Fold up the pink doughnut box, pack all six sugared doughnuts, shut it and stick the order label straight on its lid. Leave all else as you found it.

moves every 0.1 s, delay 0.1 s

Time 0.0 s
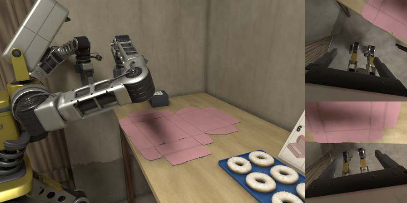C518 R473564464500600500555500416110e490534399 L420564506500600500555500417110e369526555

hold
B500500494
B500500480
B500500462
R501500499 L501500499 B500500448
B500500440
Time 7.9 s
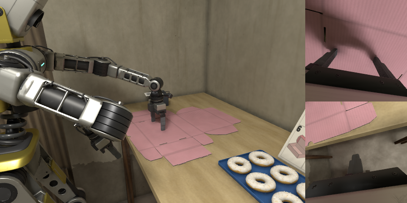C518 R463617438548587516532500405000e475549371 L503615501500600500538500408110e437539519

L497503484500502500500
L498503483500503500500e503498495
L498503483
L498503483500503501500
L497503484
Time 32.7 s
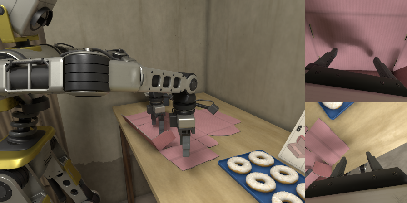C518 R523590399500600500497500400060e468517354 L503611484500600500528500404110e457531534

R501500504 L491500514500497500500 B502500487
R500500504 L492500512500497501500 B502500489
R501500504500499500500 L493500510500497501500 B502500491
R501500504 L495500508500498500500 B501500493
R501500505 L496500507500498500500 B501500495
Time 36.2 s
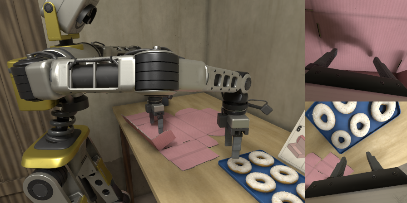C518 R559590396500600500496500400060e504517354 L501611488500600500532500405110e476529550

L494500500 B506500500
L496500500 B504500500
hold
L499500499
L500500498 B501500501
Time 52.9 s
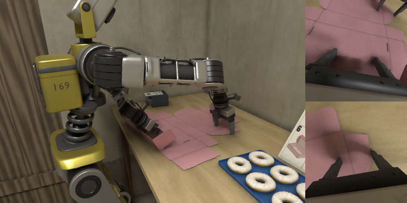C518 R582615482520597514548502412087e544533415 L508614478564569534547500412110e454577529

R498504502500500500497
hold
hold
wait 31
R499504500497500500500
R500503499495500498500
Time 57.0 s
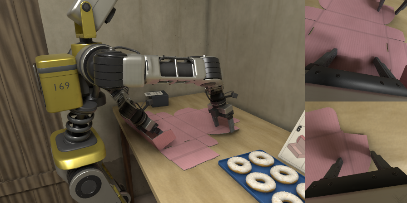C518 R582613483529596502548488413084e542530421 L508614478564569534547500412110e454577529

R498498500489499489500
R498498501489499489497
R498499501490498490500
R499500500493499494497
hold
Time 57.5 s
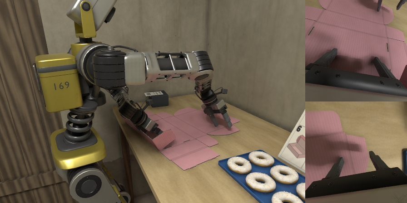C518 R581611484547587487545464418075e537528431 L508614478564569534547500412110e453576529

R500503498499500500497
hold
R500503498499500500497
hold
R500503498498500500497
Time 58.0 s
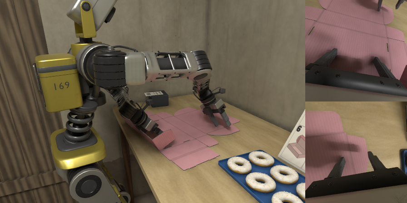C518 R581611484548587487544463418069e537528431 L508614478564569534547500412110e453576529

hold
R501503498499500501497
hold
R501502498499500500497
hold
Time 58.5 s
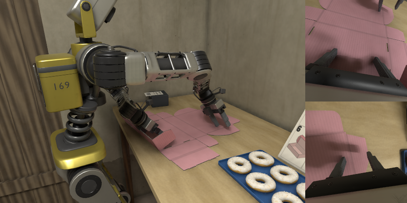C518 R581611484547587487545463418061e537528431 L508614478564569534547500412110e453576529

R500501499499500500497
hold
R500501500499500500497
hold
R500501500500500500497
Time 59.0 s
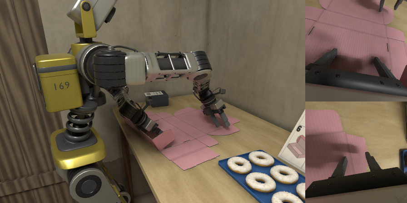C518 R581611483547587486544462419055e537528431 L508614478564569534547500412110e453576529

hold
R501501500500500500497
hold
R500500501500500500497
R500500501
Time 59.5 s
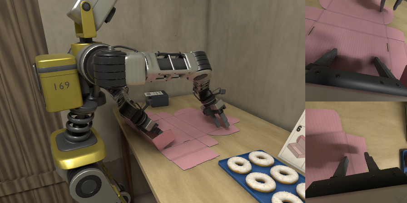C518 R581611483547587486544462419046e537528431 L508614478564569534547500412110e453576529

R500500501500500500497
hold
R501501500500500500497
hold
R501501500500500500497
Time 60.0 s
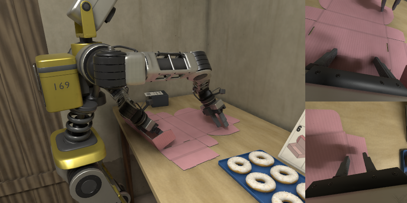C518 R581611484547587486544462419040e537528431 L508614478564569534547500412110e453576529

hold
R500500500500500500497
hold
R500500500500500500497
hold
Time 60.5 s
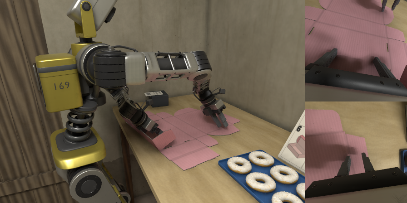C518 R581611483547587486544462419031e537528431 L508614478564569534547500412110e453576529

R501501501500500500497
hold
R500501500500500500497
hold
R500500500500500500497
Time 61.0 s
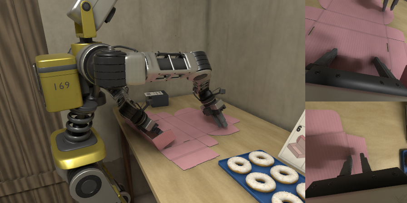C518 R581611483548587486544462419025e537528431 L508614478564569534547500412110e453576529

hold
R500501500500500501497
R501501500
R501501500500500500497
hold
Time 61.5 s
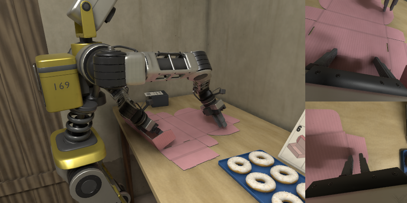C518 R581611483547587486545463419016e537528431 L508614478564569534547500412110e453576529

R500500501500500500497
R500500501
R500501501500500500497
R500501500
R500501500500500500497
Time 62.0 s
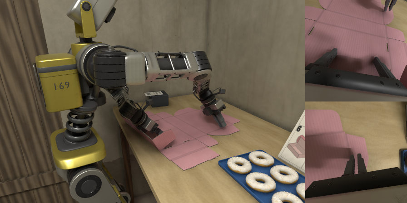C518 R581611484547587486544463419010e537528431 L508614478564569534547500412110e453576529

R501500500
R501500500500500500497
R500499498501503503515 L498501499499501503500
R499496495505508508500 L496490497498503505500
R499493493508512511511 L496479496497504506500
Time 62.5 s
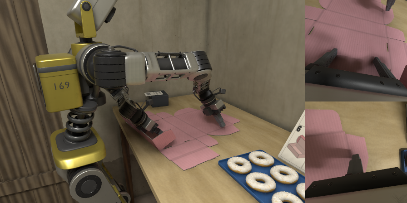C518 R581611483544589486543465417019e539528429 L507613478562571532546501411110e454576530

R498492492509514512500 L496473496497505506500
R498492493509514512500 L495476495499506507495
R498492493509513512500 L493482494502509509500
R498492493509513512500 L492485492504511510495
R498493493509514512500 L492487491505511511500
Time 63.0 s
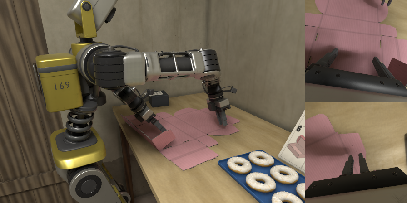C518 R580607479522597494525489404017e543526419 L504602475555580525534506406100e458573530

R498492494509514512496 L492487490505511511495e528482498
R498492493509513512500 L492487490505512511500e537467502
R499491494509513512500 L493486491505512511495e536463501
R498491494509513512500 L492487492505511512500e529468498
R498491495509514512500 L491491492505512511495e522472497
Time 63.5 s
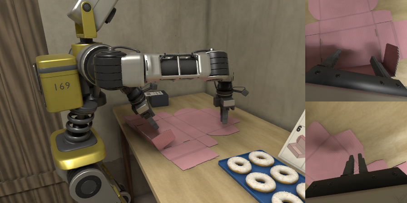C518 R578602476501600509501509400013e547526408 L499594470544587522510520402090e474559528

R498491495509514512500 L492497493504514508500e516475500
R499491495509513512497 L493501494503516507495e512476502
R499491495509513512500 L493502494503516507500e511477501
R499494495508513512496 L492502493504516506495e512476499
R499501495507512512506 L492502493504516506500e511475498
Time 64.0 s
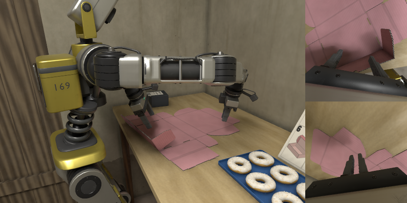C518 R578597473485595529472524407013e548528398 L495593467537591519480527406075e482545528

R500506496507512513500 L493501494503517506495e510475497
R501507497508512513500 L494501494503516506500e510475496
R501507496507511513507 L494502494504516507495e509480495
R502506496507511512500 L494501493504516507500e506486495
R501507496507511512500 L493502494503516506495
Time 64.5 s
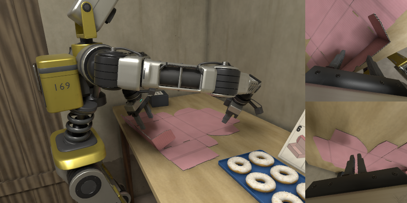C518 R578599471472584546447526419007e547535393 L491594463532594515450530419065e486534525

R502506496508512513500 L492502495503516506500
R502506496508512513500 L491502495504517506495
R502506496507511513500 L492501494504517506500
R502506496507511512500 L492502494503516506495
R502506495507512512503 L492502494503516506500
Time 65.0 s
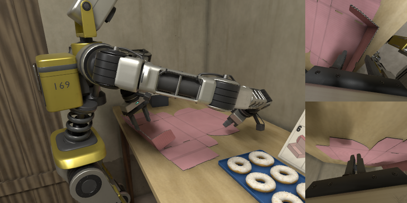C518 R579603469466569564426522437007e545543389 L487595460526596513425528441050e488532523

R502506495507512513503 L497507496503513505500
R503505496507511513497 L504517501
R503505496508511513490 L509525505
R502506496508511512500 L510527505
R502506495507512512500 L509527505
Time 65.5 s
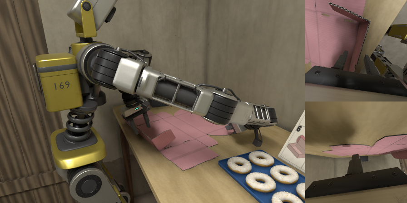C518 R580606466468550580410511457000e542551385 L488603461522597513415526453050e487535523

R503505496507512513500 L509526506
R503504497506509510500 L507520505
R501502499503504505500
R500500500 L501502501
L500500500
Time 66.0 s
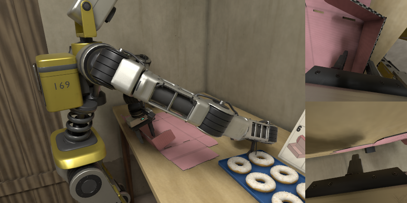C518 R581607465473537589404500471000e539556383 L491612462522597513416526453050e486538524

hold
L500500500500500500460
L500500500500500500460
L500500500500500500465
hold
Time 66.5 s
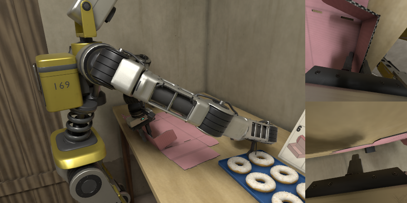C518 R581608465473537589404500471000e539556383 L491612462523597513416526453010e486538524

hold
hold
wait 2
L499493500499500500500
L500486500498500499500
L501482500498500498500
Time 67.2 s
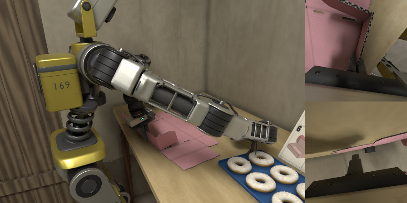C518 R581608465473537589404500471000e539556383 L491610462523597512416526453002e486537525

L502482500498500498500e500487506
L502482500497500499500
L501482500497500499500
L501482500498501498500
L501483500498501498500
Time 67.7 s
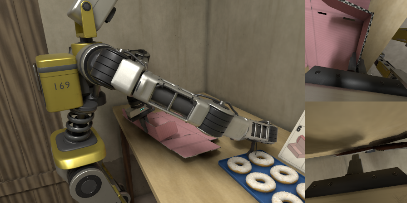C518 R581608465473537589404500471000e539556383 L492601462525596507416526451002e485531529

L501483500498500499500
L501483500498500499500
L501482500498500498500
L500483499497500498500
L500490499
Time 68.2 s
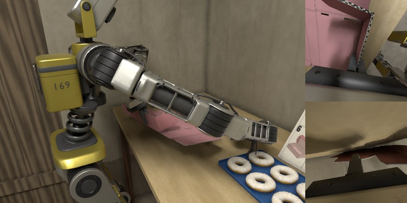C518 R581608465473537589404500471000e539556383 L492591462528596504417526451002e484526532

L500497500
hold
hold
R499503504500501500500
R499507507501502500500
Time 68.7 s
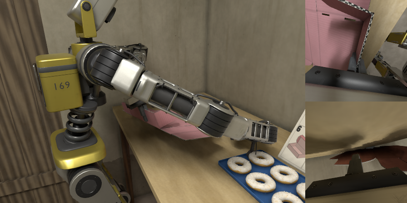C518 R581608465474537589404500471000e539556384 L492590462528596502417526450002e483526532

R498509509501502501500
R497508511501502501500
R495505516501502500500
R494502521
R493501524
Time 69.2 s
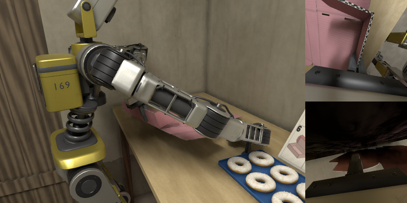C518 R579611473476536590403500474000e538559388 L492590462528596502417526450002e483526532

R493501524
R493501523
R494501521
R496501513
R499500505
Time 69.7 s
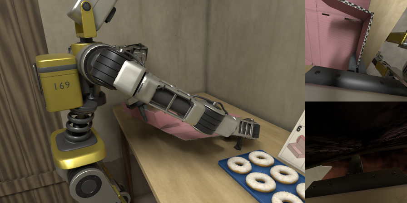C518 R576612484476536590403500474000e538560396 L492590462528596502417526450002e483526532

hold
R500500500
L500501500
L500506500501500500500
L499512500502500501500
L499514500
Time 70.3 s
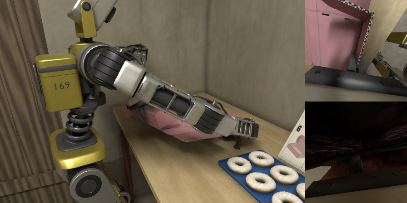C518 R576612484476536590403500475000e538560396 L492592462528596504417526451002e484527531

L499514501502500502500
L499515501
L499515500502500502500
L499515500503500502500
L499514500
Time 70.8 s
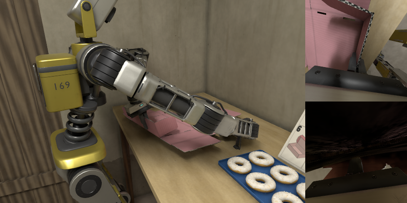C518 R576612484476536590403500475000e537560396 L492600462526596507416526452002e485532529

L498515500502500501500
L499515501502500502500
L499515500502500502500e503505494
L499514500502500502500
L499514500502500501500
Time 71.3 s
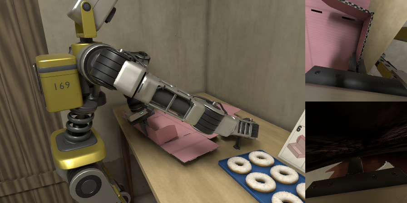C518 R576612484476536590403500475000e538560396 L491608462524597510416526452002e485536526

L499513500502500501500
L499508500
hold
hold
L500501500499500500540
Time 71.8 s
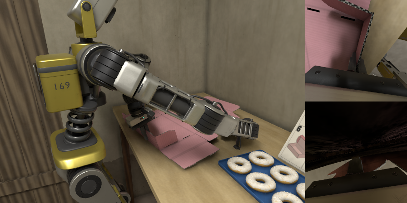C518 R576612484476536590403500475000e538560396 L491612463524596512416526453002e486538525

L500501500499500500540
L500500500499500500533
hold
hold
hold
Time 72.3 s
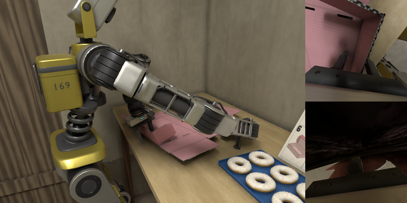C518 R576612484476536590403500475000e538560396 L491612463523597511416526453050e486538525

L500498500
L498489498500496498500
L495479496500491496500
L493475495500489495500
L493475495500489496500
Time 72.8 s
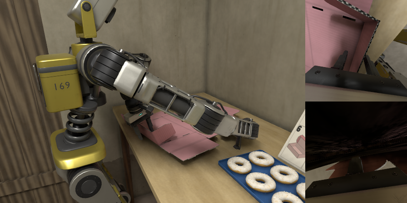C518 R576612484476536590403500475000e538560396 L489604461527595513423530444050e487537524

L493475494500489496500
L494476495500488495510
L500485499498486494500e505493494
L506494503496484493505e503487499
L510498506495482493500e500491503
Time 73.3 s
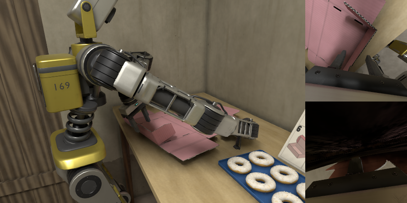C518 R576612484476536590403500475000e538560396 L488595460532593517442534426065e489533520

L511499505495482493505e498500505
L511499506495482493500e497505505
L511498506495483492505
L511498506495483492500e498501504
L511499506495482492505e501492502
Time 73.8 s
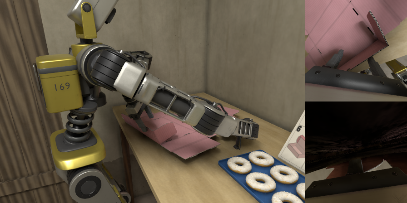C518 R576612484476536590403500475000e538560395 L494594463538590520474531409075e488534522

L511499507495482492500e500493502
L512498507495483493505e498500503
L511498507495483493500e498501503
L512500507495483492508e501494501
Re502497499 L513507508494484490500e500496501
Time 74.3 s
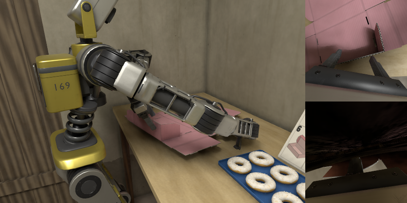C518 R576612484476536590403500474000e538560396 L500593466543587524508522403093e488532523

L514515509494486489508
L514518509494487489500
L514519509494487489508
L514518509494487488500
L513517508495488488500
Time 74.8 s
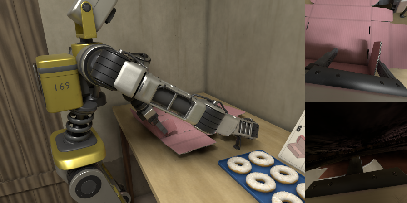C518 R576612484476536590403500475000e538559395 L508602471554580526536506407109e485539526

L509514505498491491500
L506511503501494493500
L504509502503495494500
L502509502503496494500
L501505501502497496500e503504492
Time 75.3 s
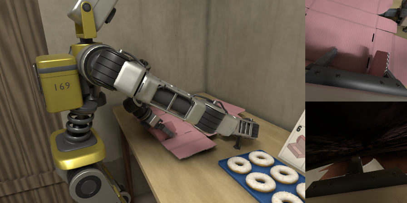C518 R576612484476536590403500475000e538559395 L512609473561572533548500412109e485546522

hold
hold
L500500500
hold
Le491514505
Le482528509
